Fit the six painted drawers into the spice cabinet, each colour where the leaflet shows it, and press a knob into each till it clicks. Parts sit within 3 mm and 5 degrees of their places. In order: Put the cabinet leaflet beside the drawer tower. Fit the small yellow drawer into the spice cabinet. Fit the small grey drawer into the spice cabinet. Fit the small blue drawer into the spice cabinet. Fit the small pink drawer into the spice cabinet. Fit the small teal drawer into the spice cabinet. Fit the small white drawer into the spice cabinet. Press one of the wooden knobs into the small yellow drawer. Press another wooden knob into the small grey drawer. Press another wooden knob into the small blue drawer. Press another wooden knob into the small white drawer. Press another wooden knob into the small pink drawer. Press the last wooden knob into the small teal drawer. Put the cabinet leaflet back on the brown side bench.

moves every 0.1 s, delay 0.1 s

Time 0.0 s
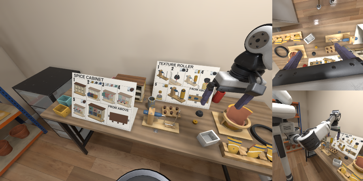C540 R579576318500600500401500517110e590555237

hold
B501501500
B502505500
B504511500
B506517500
B509522500
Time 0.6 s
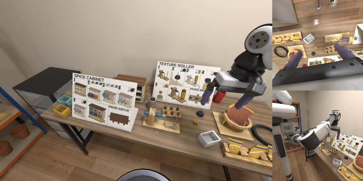C540 R579576318500600500401500517110e588555237

B511527500
B512531500
B514535499
B515538499
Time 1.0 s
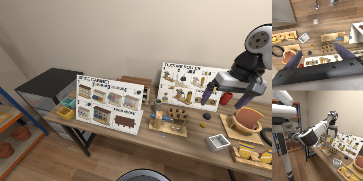C540 R579576318500600500401500517110e589555237

B516541500
B517543500
B518544500
B518545499
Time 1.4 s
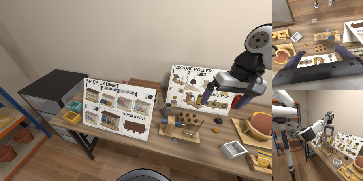C540 R579576318500600500401500517110e590555237

B517545500
B517544500
B517542500
B516540499
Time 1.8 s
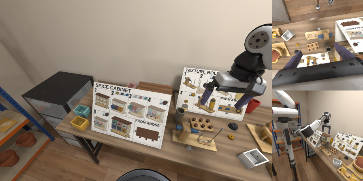C540 R579576318500600500401500517110e588555238

B514537499
B513533500
B512529500
B510525500
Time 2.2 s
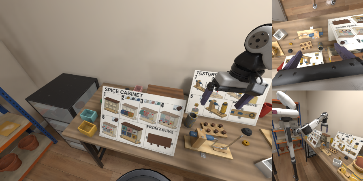C540 R579576318500600500401500517110e590555237

B508520500
B505514500
B503509500
hold
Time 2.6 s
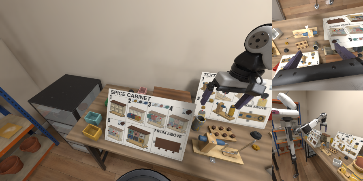C540 R579576318500600500401500517110e590555237

hold
hold
hold
hold
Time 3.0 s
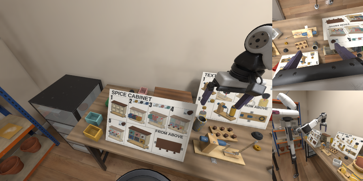C540 R579576318500600500401500517110e590555237

R499500501500500500460
R494500504500497501460e498492500
R486499508500493502460e495483502
R473495515500485505500e492476508
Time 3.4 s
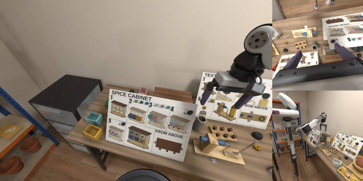C540 R577576320499600500401499514109e589552237

R462491521500478508460e496483522
R455488525500471511460e500495537
R453489526498467512467e502505548
R453494527497465512500e497500551
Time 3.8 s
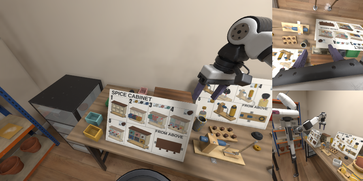C540 R561572328488599497403487480070e588548251

R453498527495465511500e492495552
R452502525494465511500e489499556
R452504524493466510500e486507562
R453506523492467508500e480504561
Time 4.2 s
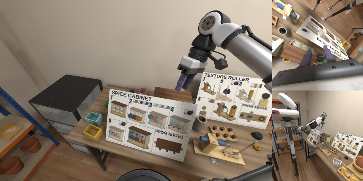C540 R544572338478596483423472442040e585547268

R454508521491467507500e472492554
R457512515490468506500e468482544
R463515509491472505500e469482535
R475517501494481503500e483494521
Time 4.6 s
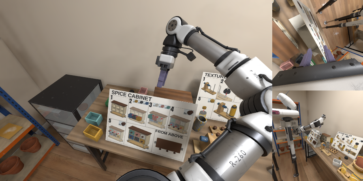C540 R525575346482590460461456419040e574545290

R487517495498490501500
R495513494
R498508496
hold
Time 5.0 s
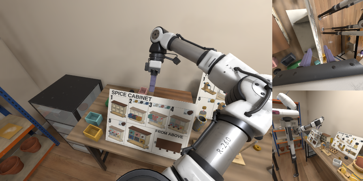C540 R518582345488587453478451416040e571544296

R499501500
hold
R500500500
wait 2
R499503499
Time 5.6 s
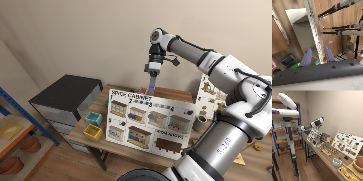C540 R518582345488587453477451416040e571545296

R498508498499499500500
R498515495
R497520492500498500500
R497523490500499500500e507508495
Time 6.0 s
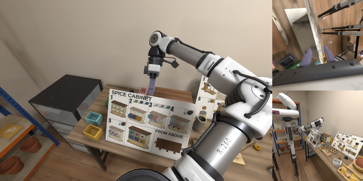C540 R517587343488587452478450416040e572548296

R496524488e508507494
R497523487e508508493
R497521487e508509493
R499516491e506507495
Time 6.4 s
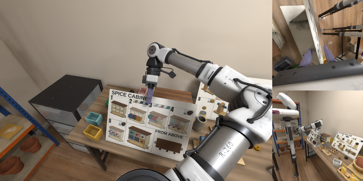C540 R516595339489587452479450416040e575550294

R499510494e504504497
R499505498
hold
R500500500
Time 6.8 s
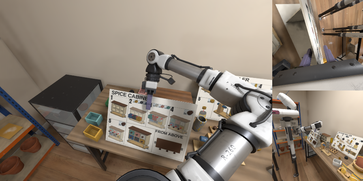C540 R515600336489587452479450416040e576552292

R500500500500500500460
R500500500
hold
hold
hold
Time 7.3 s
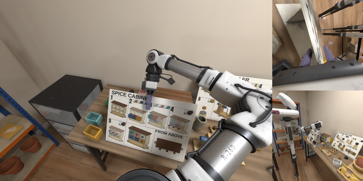C540 R515600336488587452479450416036e576552292

hold
hold
hold
hold
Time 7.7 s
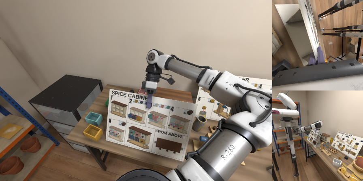C540 R515600336489587451478450416003e576552293

hold
R500498500
R500494500
R500486500
R500479500
R500475500e496487498
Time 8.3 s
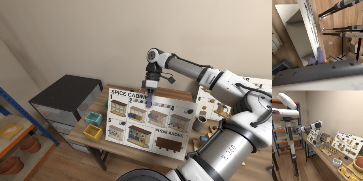C540 R515598336489587452479451416003e576551292

R500474500e495486497
R499473501500501500500e495486498
R495473502500504500500e494487499
R482474508500510500500
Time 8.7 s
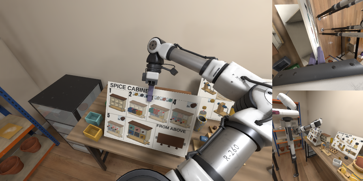C540 R515587336488587452479451416003e574546291

R467477514499516500500e488498516
R453481521500519500500e483504527
R444487525500520501500e479509533
R439490528500520501500e474512537
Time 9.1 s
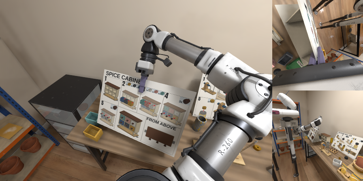C540 R503578342479587456462451422003e569544297

R437493530499520501500e470509537
R437496530499519501500e466511537
R437498530500518500500e464508534
R436498531500518500500e460507532
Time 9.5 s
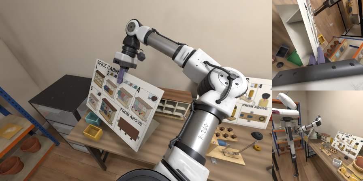C540 R478575353467587463441450436003e557547312

R436497532500518500500e456507530
R437500531500518501500e455505525
R438501531500517501500e455499520
R439501531501518501500e453499518
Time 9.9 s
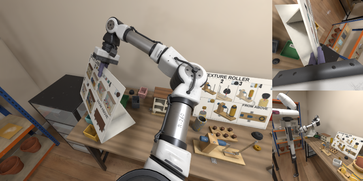C540 R448574368458587474425450456003e535549326

R438500531501518500500e448504518
R437501530500518500500e445505515
R436502529500518501500e443500510
R437504529501519501500e441499505
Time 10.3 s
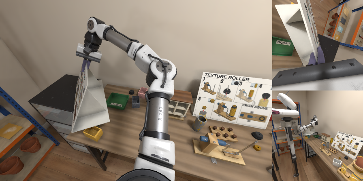C540 R423575380453587485416451477003e512550332

R439504530501519500500e437500501
R440506530501519500500e432503497
R442510529501520501500e428506492
R450515526501520501500e434510487
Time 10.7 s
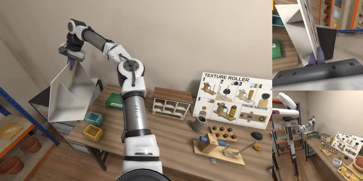C540 R397578392451587499413451500003e484552330

R460516521501518500500e444511486
R476519514501514500500e471510493
R489520507501509500500e496508501
R499517504e509506505
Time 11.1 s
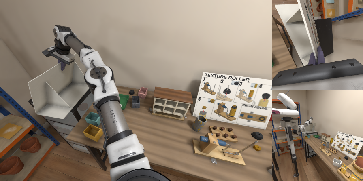C540 R383583398452587510415451519003e470554327

R501512501500501500500
R501508500
R501505499
hold
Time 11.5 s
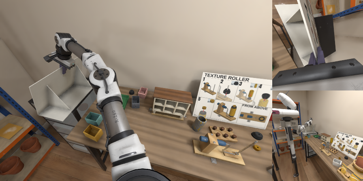C540 R383590399453587512416451522003e472557328

hold
hold
R500500501501500500537
hold
hold
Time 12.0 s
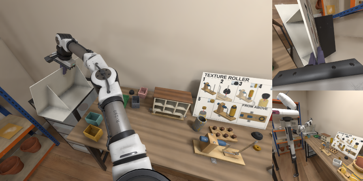C540 R383590399452587512416450522003e474557329

R500500500
hold
R500500500
hold
